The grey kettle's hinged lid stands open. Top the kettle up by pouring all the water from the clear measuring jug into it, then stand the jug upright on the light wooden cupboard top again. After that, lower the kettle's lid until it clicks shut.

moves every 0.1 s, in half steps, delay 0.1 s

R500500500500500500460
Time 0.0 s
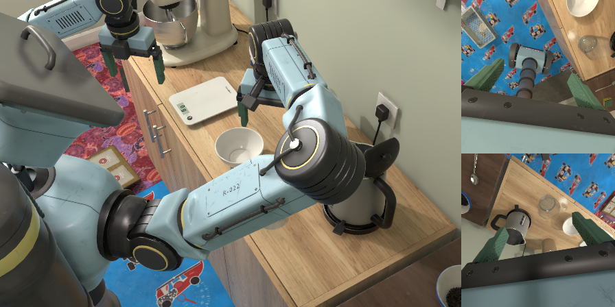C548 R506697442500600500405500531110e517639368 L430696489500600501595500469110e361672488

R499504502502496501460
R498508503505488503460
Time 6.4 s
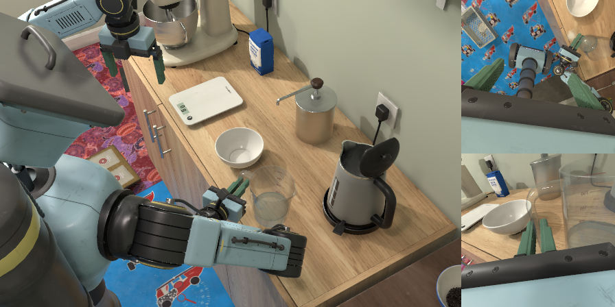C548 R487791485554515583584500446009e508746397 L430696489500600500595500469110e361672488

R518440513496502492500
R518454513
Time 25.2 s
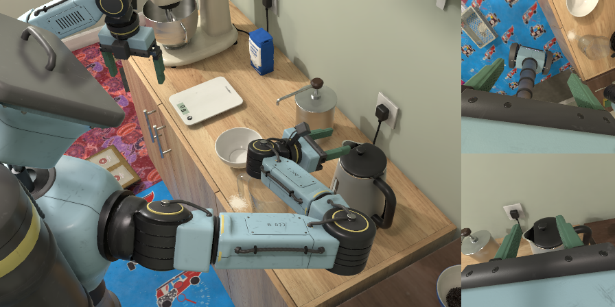C548 R546738468587526542545496411060e533708379 L430696489500600501595500469110e362672488

done
